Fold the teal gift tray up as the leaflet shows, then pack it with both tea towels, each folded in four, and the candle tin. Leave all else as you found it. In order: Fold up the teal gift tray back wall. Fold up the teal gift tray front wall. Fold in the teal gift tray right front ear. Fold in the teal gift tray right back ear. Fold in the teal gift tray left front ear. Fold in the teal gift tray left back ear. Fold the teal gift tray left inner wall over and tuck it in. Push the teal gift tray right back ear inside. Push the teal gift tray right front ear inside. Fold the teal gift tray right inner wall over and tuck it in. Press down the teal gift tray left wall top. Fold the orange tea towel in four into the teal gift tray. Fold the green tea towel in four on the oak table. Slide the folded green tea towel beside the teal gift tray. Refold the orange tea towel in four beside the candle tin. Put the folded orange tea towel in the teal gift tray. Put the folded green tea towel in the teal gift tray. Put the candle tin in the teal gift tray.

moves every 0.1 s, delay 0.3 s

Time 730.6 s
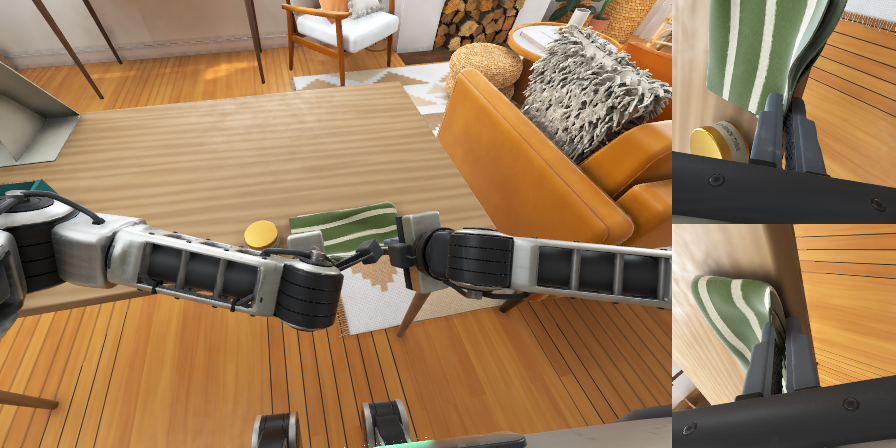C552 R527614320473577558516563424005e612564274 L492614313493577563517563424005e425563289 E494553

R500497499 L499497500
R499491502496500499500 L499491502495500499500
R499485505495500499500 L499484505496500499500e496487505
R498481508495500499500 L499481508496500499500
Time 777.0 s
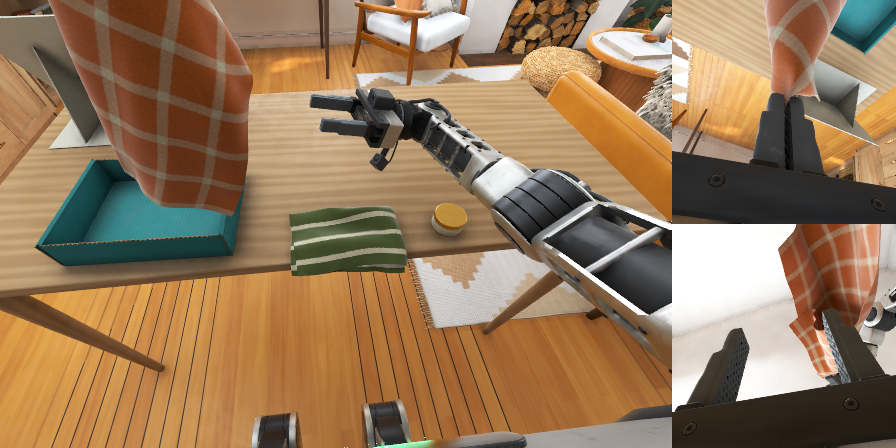C552 R495567354408473473528500404060e562567301 L455473329495593537404507472002e425470266 E494553

L500500500500504502500
L500500500
hold
hold
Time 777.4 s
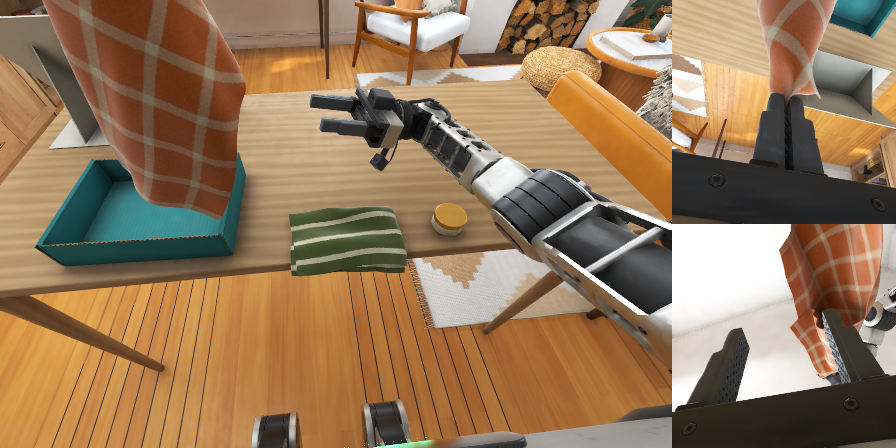C552 R495567354408473473528500404060e562567301 L455473329495593537401500486002e425471266 E494553

hold
hold
hold
hold
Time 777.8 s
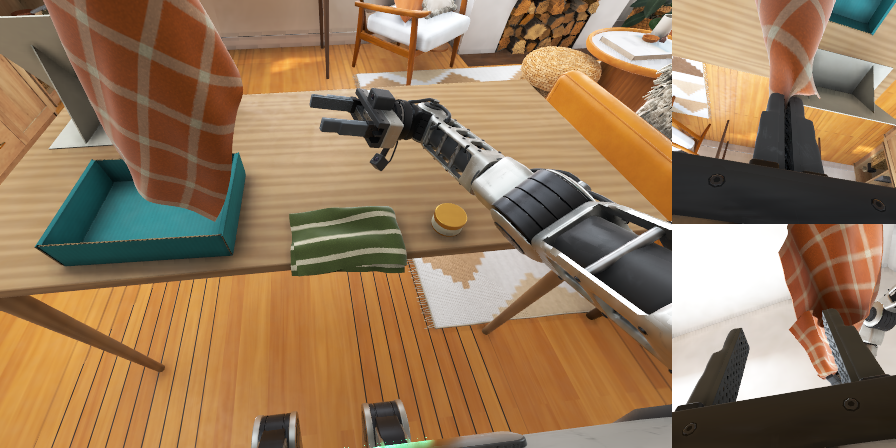C552 R495567354408473473528500404060e562567301 L455473329495593537401499487002e425471266 E494553

hold
hold
hold
hold
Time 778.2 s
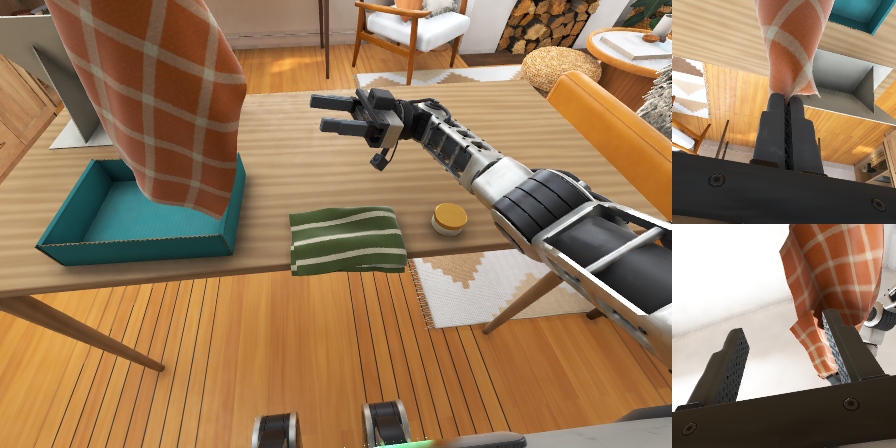C552 R495567354408473473528500404060e562567301 L455473329495593537401500487002e425471266 E494553

hold
hold
hold
hold
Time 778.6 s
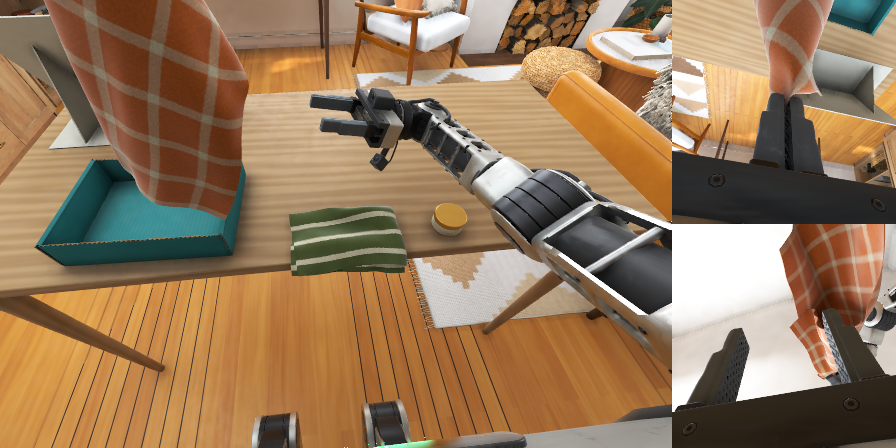C552 R495567354408473473528500404060e562567301 L455473329495593537401500487002e425471266 E494553

hold
hold
hold
hold
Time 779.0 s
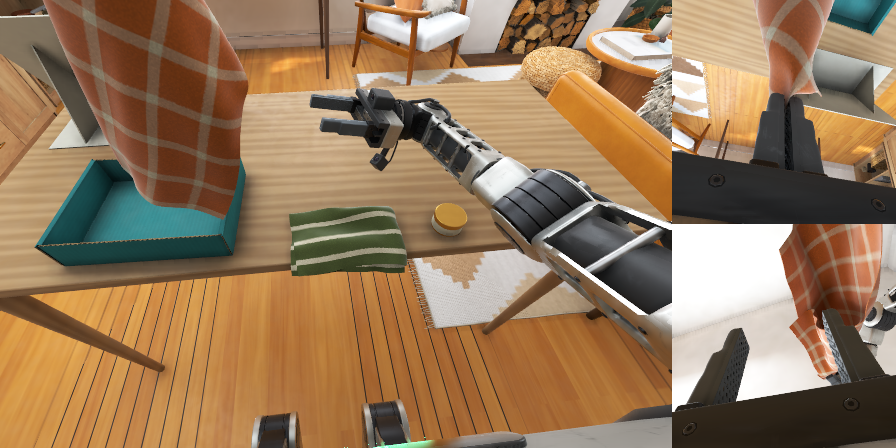C552 R495567354408473473528500404060e562567301 L455473329495593537401500487002e425471266 E494553

hold
hold
hold
hold
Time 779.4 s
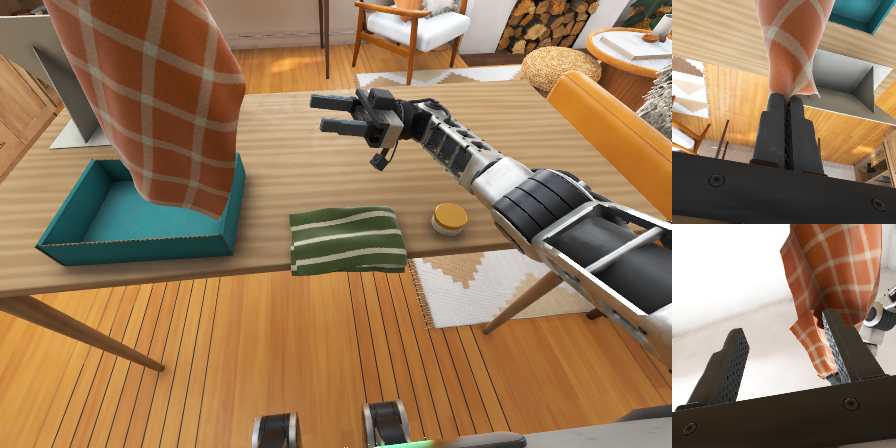C552 R495567354408473473528500404060e562567301 L455473329495593537401500487002e425471266 E494553

hold
hold
hold
hold
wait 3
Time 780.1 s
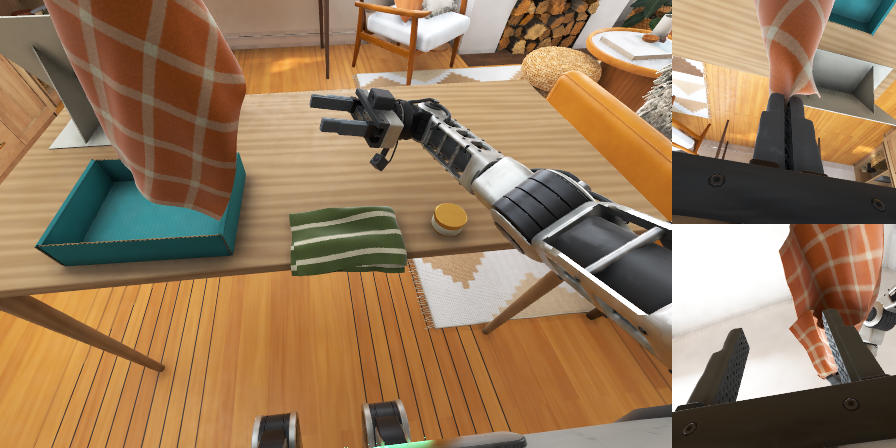C552 R495567354408473473528500404060e562567301 L455473329495593537401500487002e425471266 E494553

hold
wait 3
R495498499500500498500
R488496497501499496500
R482494495502499494500
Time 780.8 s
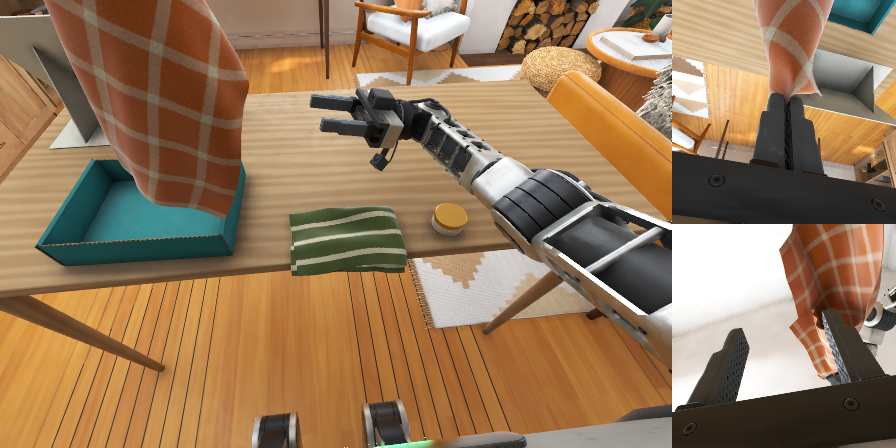C552 R495567354408473473528500404060e562567301 L455473329495593537401500487002e425471266 E494553

R477493494503499492500
R475493493503499491500
R474492493503499491500
R475493494503498491500
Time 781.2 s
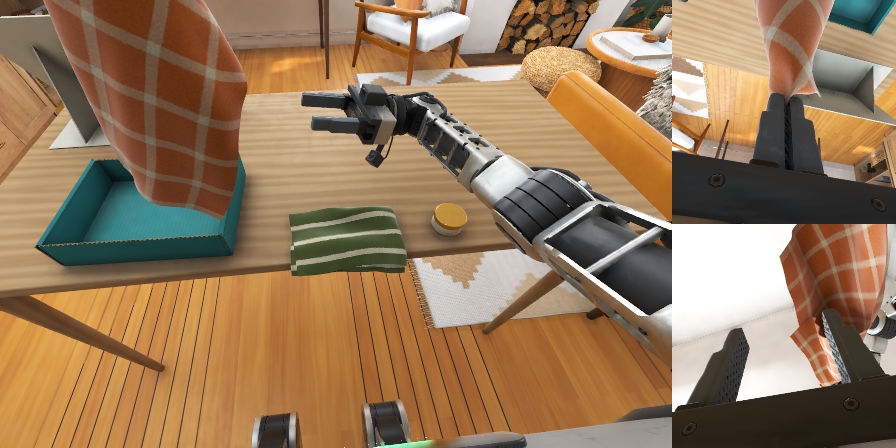C552 R490565353407478472529500404060e563567301 L455473329495593537401500487002e425471266 E494553

R476493494502498492500
R480495495502499493500
R486496497502500495500
R494498499
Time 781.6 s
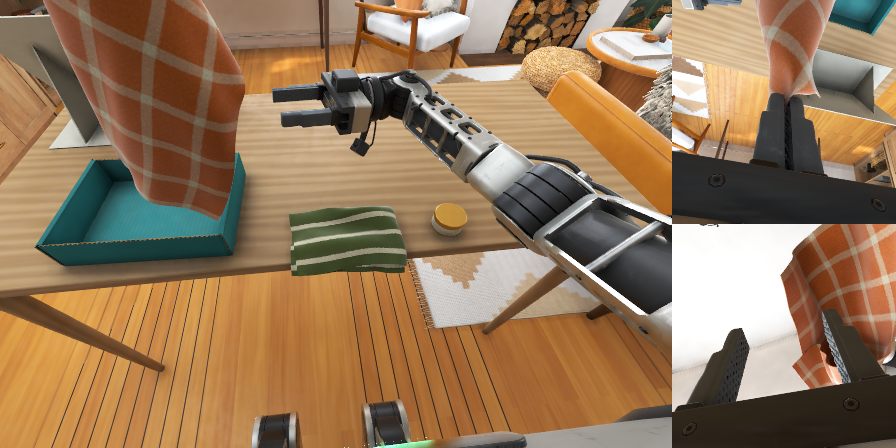C552 R479562350405492469531500405060e562565302 L455473329495593537401499487002e425471266 E494553

hold
R500500500
hold
hold
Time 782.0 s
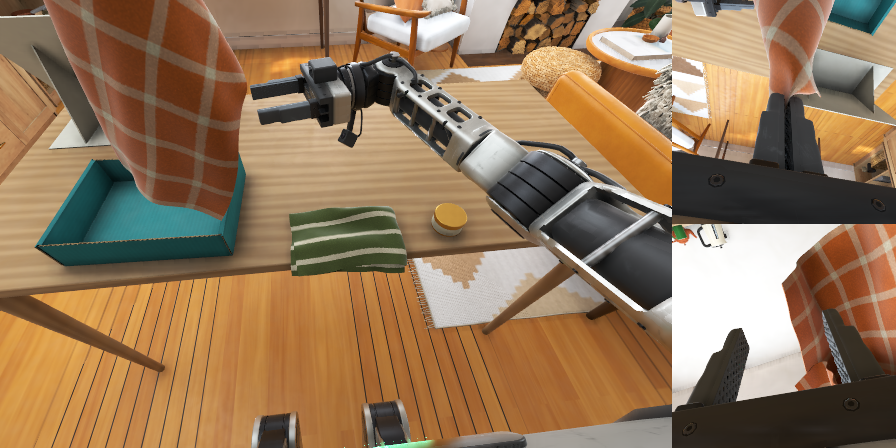C552 R472561349405500468532500405060e560562303 L455473329495593537401500487002e425471266 E494553

hold
R496500498500499500500
R491500496500498500500
R485499495500498500500
R482500494500497500500
R480500493500497500500
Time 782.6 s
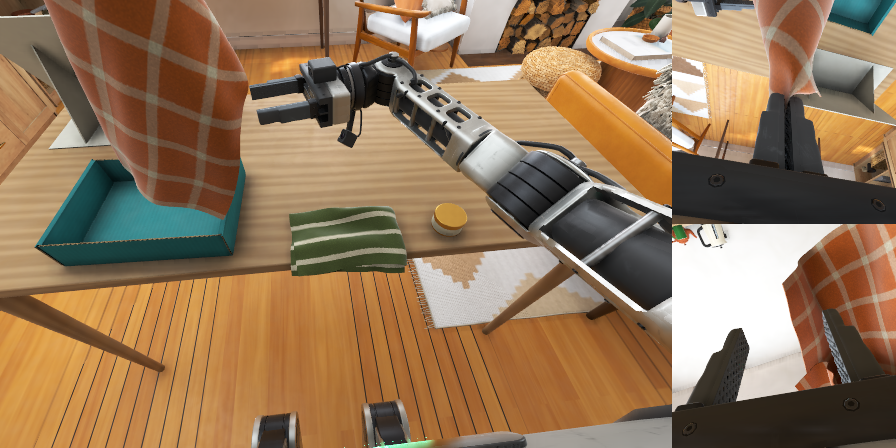C552 R472561348405500467533500405060e559562303 L455473329495593537401499487002e425471266 E494553

R480500492500497499503
R480500493
R480500493500499500492
R480501492500499500500
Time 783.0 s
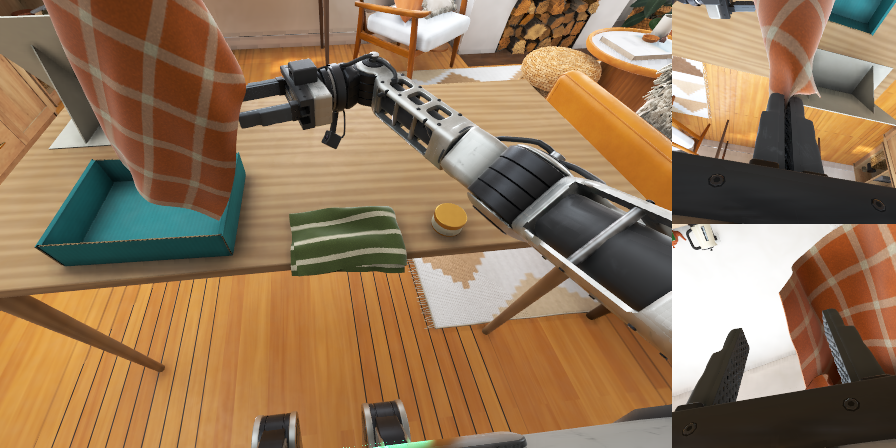C552 R464561346407500463537500407060e553561304 L455473329495593537401499487002e425471266 E494553

R480500492500499500497
R480500492
R481500492
R485500493
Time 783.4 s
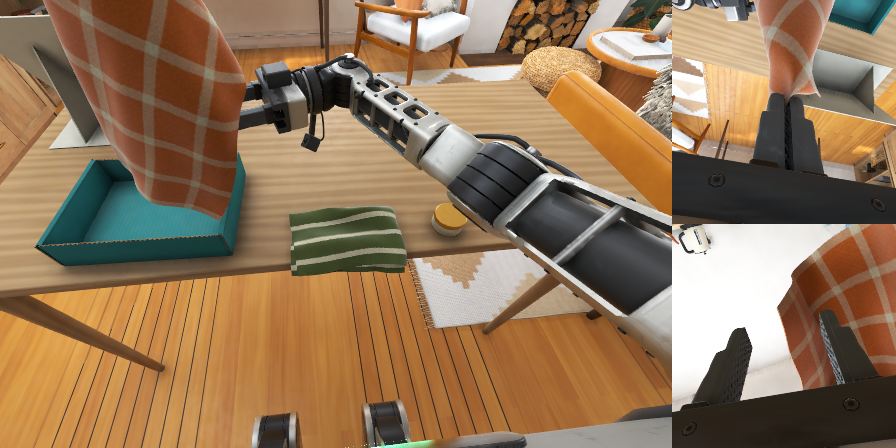C552 R456561342408500461539500408055e547560304 L455473329495593537401499487002e425471266 E494553

R489500496
R494500498
R498500499500500500503
hold
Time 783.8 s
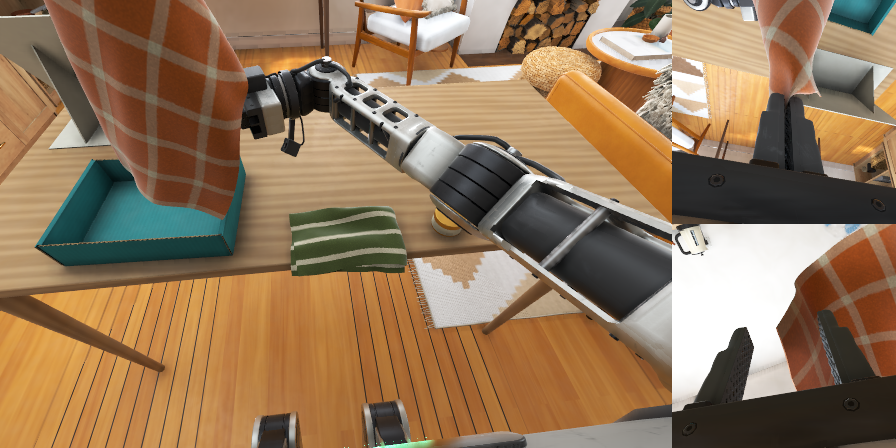C552 R448561339408500461539500408052e542559303 L455473329495593537401500487002e425471266 E494553

R501500500500500500480
hold
hold
hold
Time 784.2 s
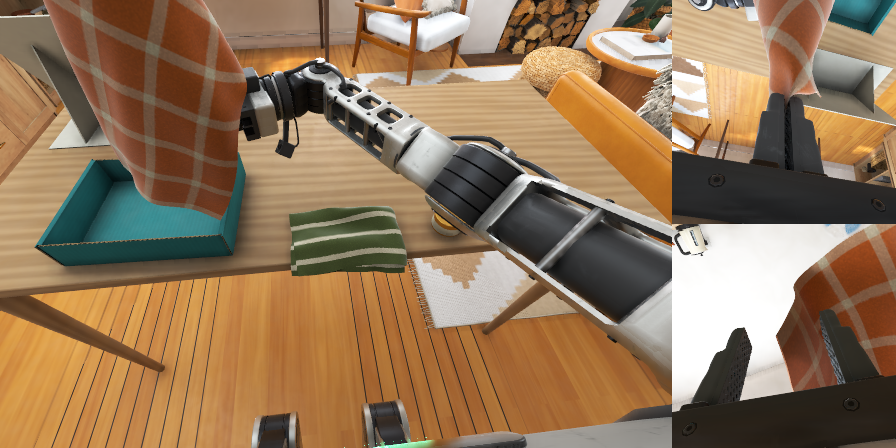C552 R446561338408500461539500408055e541559303 L455473329495593537401500487002e425471266 E494553

R500500500500500500485
hold
R500500500500500500489
hold
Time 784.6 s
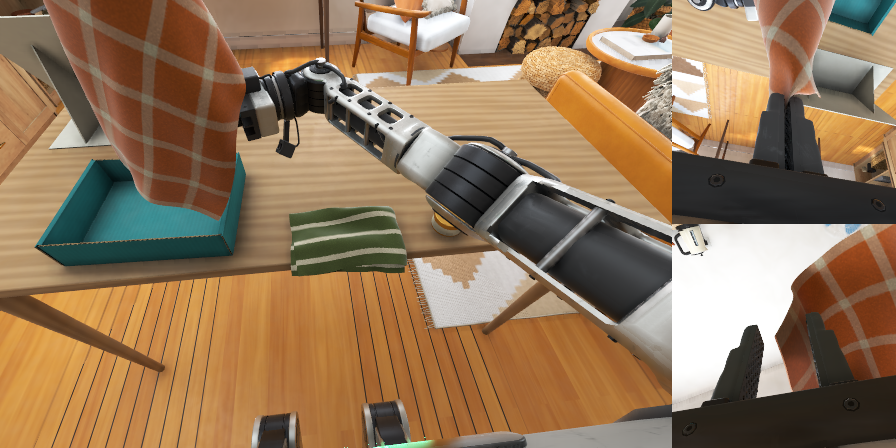C552 R446561338408500461539500408035e541559303 L455473329495593537401500487002e425471266 E494553

R500500500500500500492
hold
hold
hold
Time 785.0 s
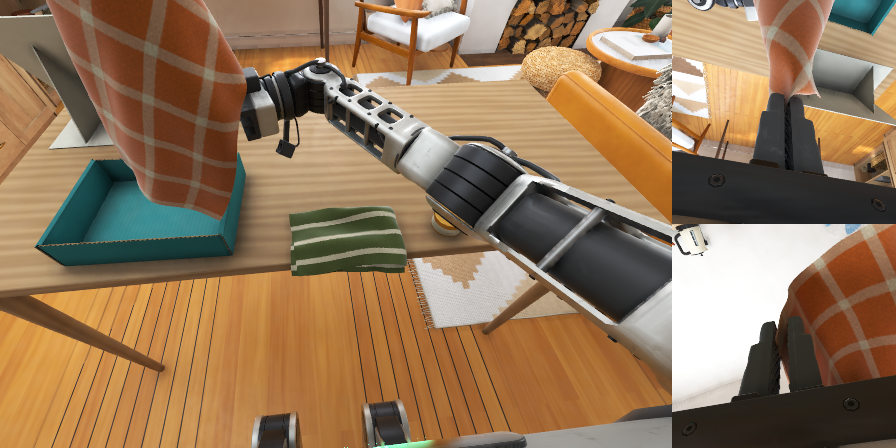C552 R446561338408500461539500408008e541559303 L455473329495593537401500487002e425471266 E494553

hold
hold
hold
hold
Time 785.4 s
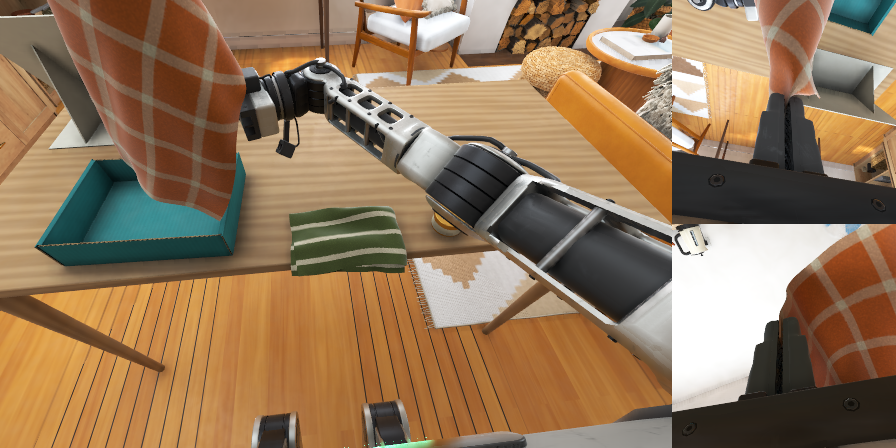C552 R446561338408500461539500408002e541559303 L455473329495593537401500487002e425471266 E494553

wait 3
R504499500500500499500 L499500499500498500500e500498497
R510499500501501497500 L498501498499497499500e499498496
R513500499501501495500 L497500498499496499500
R514501498501500495500 L497500498499495499500
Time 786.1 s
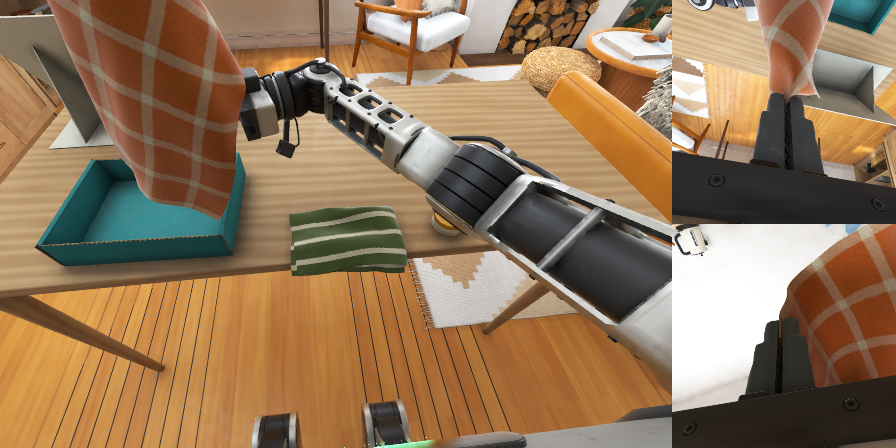C552 R446561338408500461539500408002e541559303 L455473329495593537401500487002e425471266 E494553

R515501498502500495500 L497500498499494499500
R517500499502501494500 L496500497499494499500e500497496
R518499499502501493500 L496500497499493499500e500496494
R519499498502501493500 L496500496499493498500e500497495
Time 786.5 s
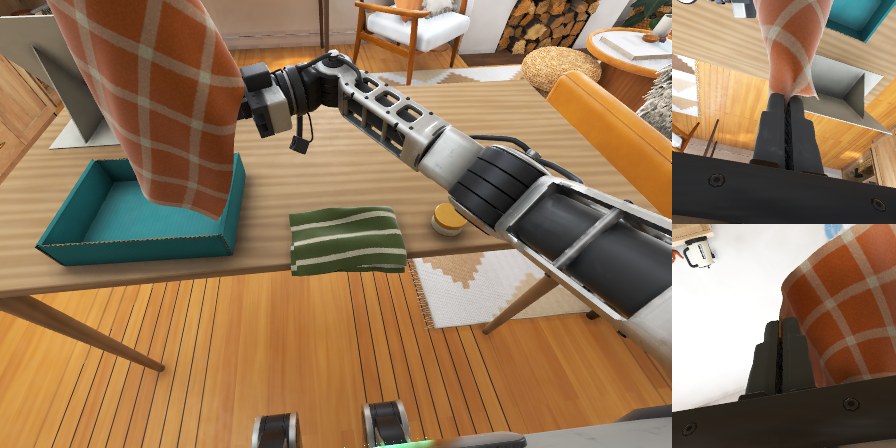C552 R452561338408507462538499408002e548560304 L454474328494593536402501480002e425470265 E494553

R520499498502501493500 L495502497499493498500e499499497
R521499498502501492500e524492503 L495502497499492498500
R522498498502500492500e524489502 L495502497498491499500
R523497498502501492500 L495503496498491498500
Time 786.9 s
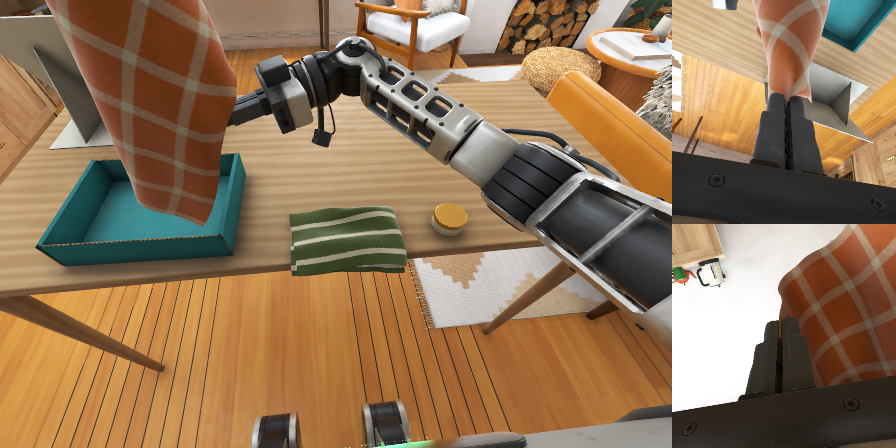C552 R460560337408518464536498407002e558560304 L452474327492594534405503470002e425469264 E494553

R523498498502501491500 L496504496498491498500
R524497498502501491500 L495505496498491498500
R525496497503501490500 L495506496499490498500
R525495497503501490500 L495507496499490498500e495499495
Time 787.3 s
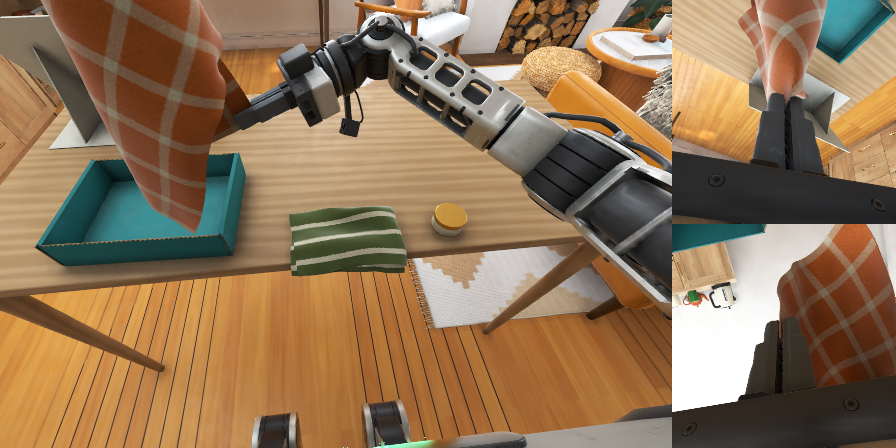C552 R470560336411530466534496406002e568556305 L450475326491595530409505458002e424469263 E494553

R525495497503501490500 L495507496498490498500
R525495497502501490500 L495507496498490497500
R526494498502501490500 L496509496498489497500
R526493498503501489500 L496510496498489498500
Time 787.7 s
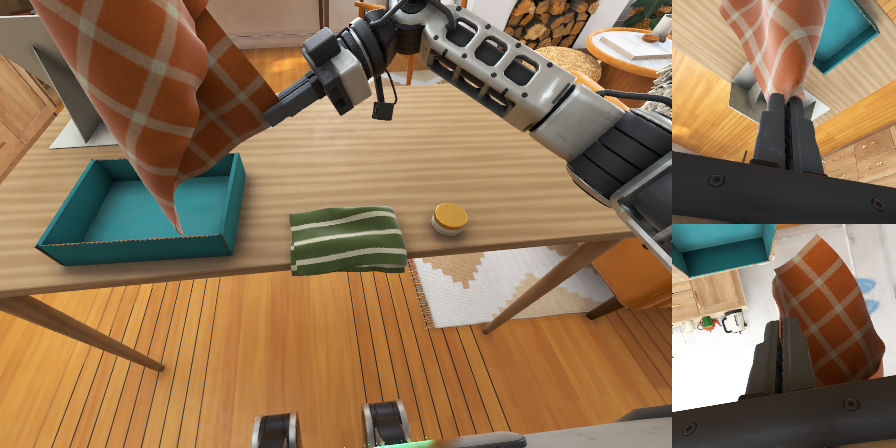C552 R481558335416544469532496405002e578551305 L448478324489596527417506445002e422469262 E494553

R526493497503502489500 L497511496498489498500
R526493497503502489500 L497512496498489498500
R525492497503501489500 L497514496498489498500
R525491497503501489500 L497514496498489497500e492502496
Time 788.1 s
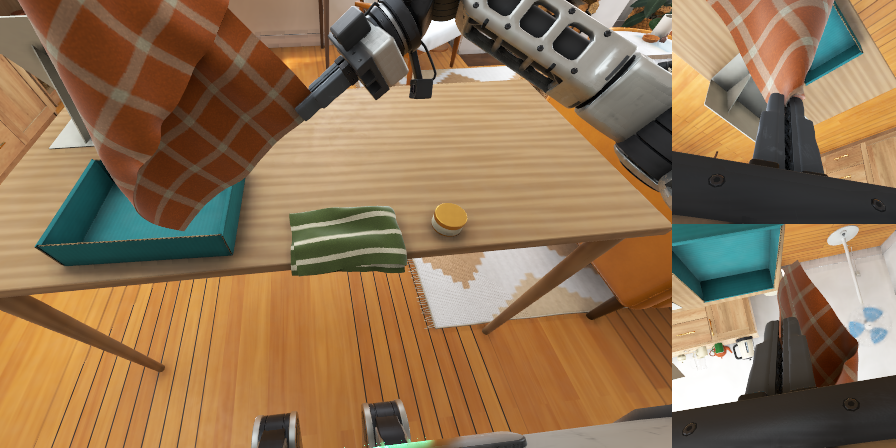C552 R492555334423558473529495405002e586544304 L446482322489597522427507432002e419470261 E494553

R525491497503502489500 L498515496498489497500
R524491497503502489500 L499516495498489498500
R523491497502501489500 L499517496498489498500
R523491497502501489500 L500517496498489497500
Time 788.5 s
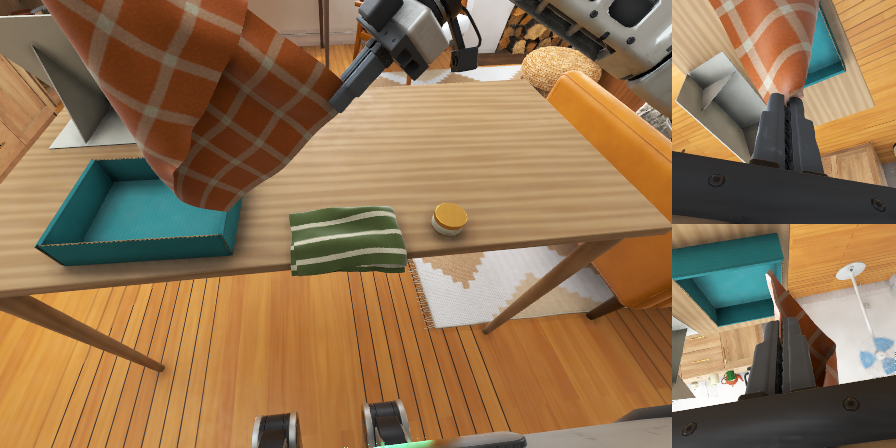C552 R503551333433571478526495404002e592537302 L445488320490598518440508421002e415471260 E494553

R522491496503502489500 L500518497498489497500
R520490496503502490500 L501518497498489498500
R519490497503501490500 L501519496498489498500e494502497
R519491497503501489500 L502519496498490498500
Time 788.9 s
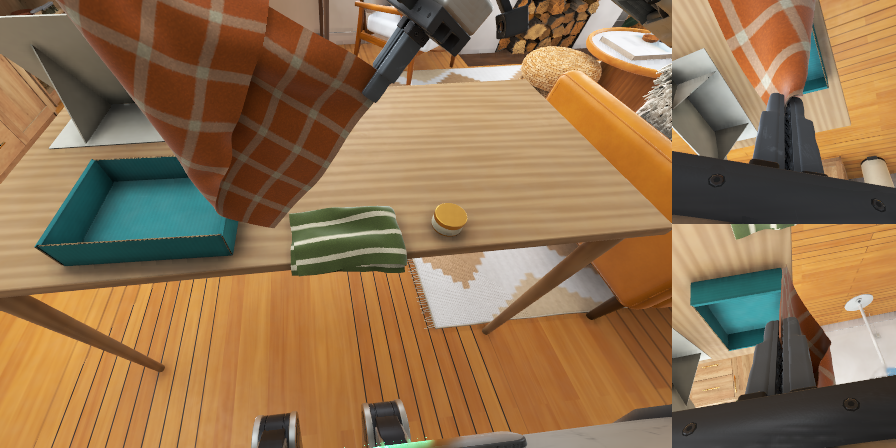C552 R513547331445582482523494403002e596530301 L444495319491599513454507412002e412473259 E494553

R519491496502501489500 L503519497498490498500
R518491496502502490500 L503520497498490497500
R516491497502502491500 L503520497498490498500
R515491497503501490500 L504519497499490498500
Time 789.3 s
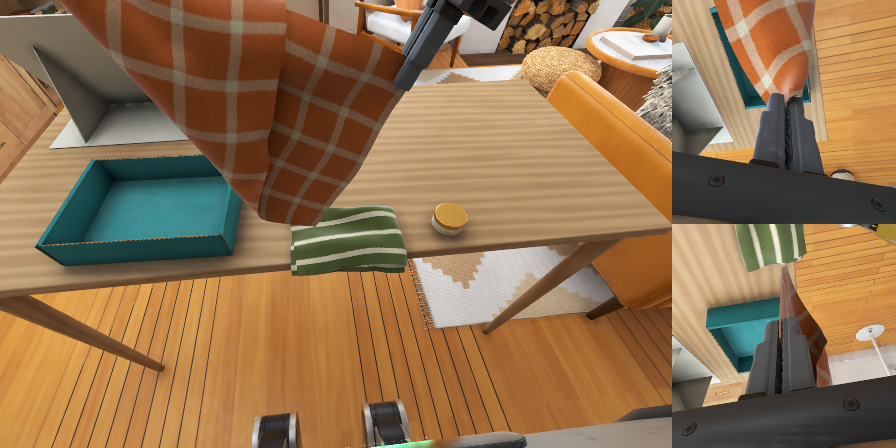C552 R522543330459590487520496402002e598525299 L445504317492599509468506405002e409474259 E494553

R515492497503501490500e501485497 L505519498499491498500e496502499
R513492497502501491500e502483495 L505519498498491498500e497501499
R512492497502502492500e502483495 L505518498498491498500
R511492497502502492500e501485495 L505518498499492498500e495507504
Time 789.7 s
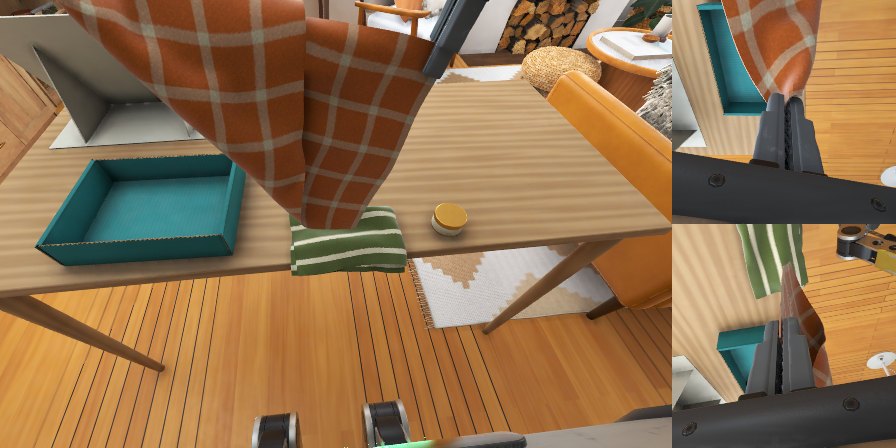C552 R529539328472596492518497402002e599520298 L447512316494600506483505402002e406477259 E494553

R510493497502501492500e500487496 L505518498499493498500
R509494497502501493500e500487496 L505517498499493498500
R509494497502501493500e500488496 L505516498499493499500
R508494497502501494500e500488496 L505514498499493499500
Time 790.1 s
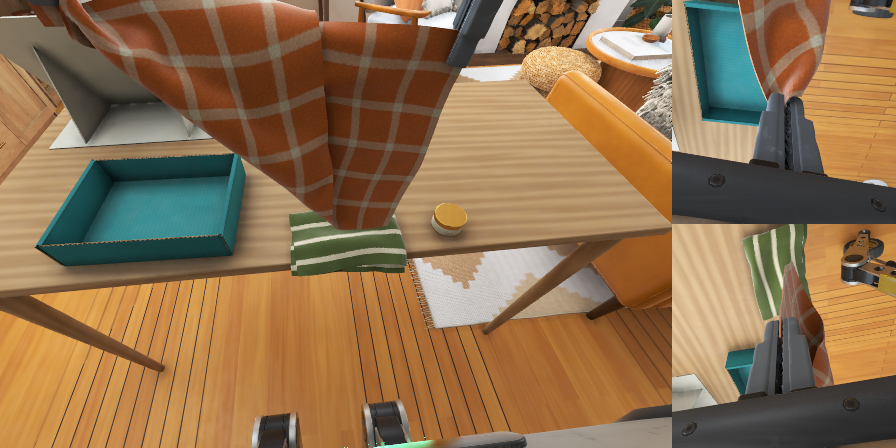C552 R534536327484599495515498401002e599513296 L449521315496600503496503400002e404478260 E494553

R507495498501501494500e499490497 L505513499499494499500
R506496498501501495500e500490496 L505512499499495499500
R505497498501501495500e500490496 L505511499499495499500
R505497498501500496500e500491496 L504510499499496499500
